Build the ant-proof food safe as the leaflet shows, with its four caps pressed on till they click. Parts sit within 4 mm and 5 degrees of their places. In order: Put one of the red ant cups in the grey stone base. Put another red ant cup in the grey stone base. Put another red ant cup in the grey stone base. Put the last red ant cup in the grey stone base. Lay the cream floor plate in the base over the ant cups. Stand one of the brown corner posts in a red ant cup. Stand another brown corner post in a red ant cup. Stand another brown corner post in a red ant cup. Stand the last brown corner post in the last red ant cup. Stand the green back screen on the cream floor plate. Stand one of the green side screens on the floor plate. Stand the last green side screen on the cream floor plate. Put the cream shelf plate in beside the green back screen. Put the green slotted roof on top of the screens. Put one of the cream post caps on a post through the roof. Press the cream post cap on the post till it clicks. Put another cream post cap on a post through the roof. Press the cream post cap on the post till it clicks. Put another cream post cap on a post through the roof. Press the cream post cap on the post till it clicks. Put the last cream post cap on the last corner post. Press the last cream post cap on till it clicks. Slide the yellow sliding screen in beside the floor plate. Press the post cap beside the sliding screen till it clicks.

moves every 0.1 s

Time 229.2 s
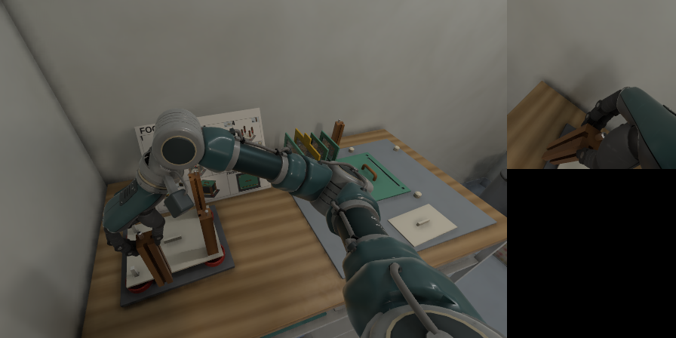C542 R447601309500600500406501465018t516529624i524561626m507562624r490543556l478542551e541590331 E466541

hold
hold
hold
hold
hold
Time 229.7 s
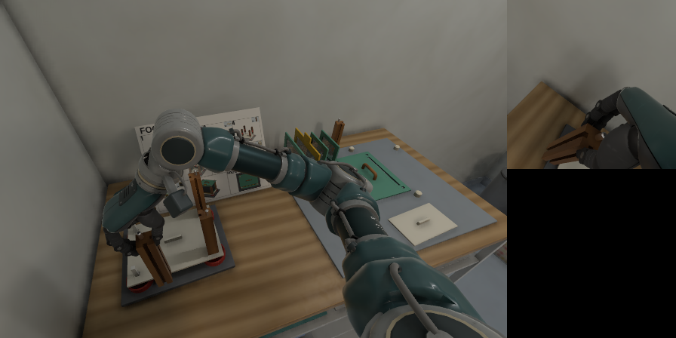C542 R447601309500600500406500465018t516529624i524561626m507562624r490543556l478542551e539590330 E466541

hold
hold
Ri497483493m498487495
hold
hold
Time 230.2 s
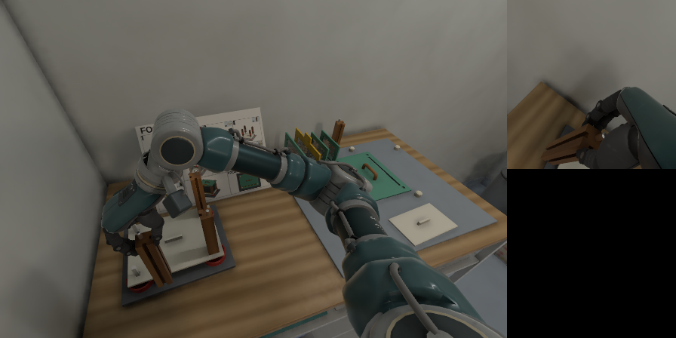C542 R447601309500600500406500465018t516528624i523561625m506561625r490543556l478542551e539590330 E466541

E502500
E518505
E547514
E576524
E591528
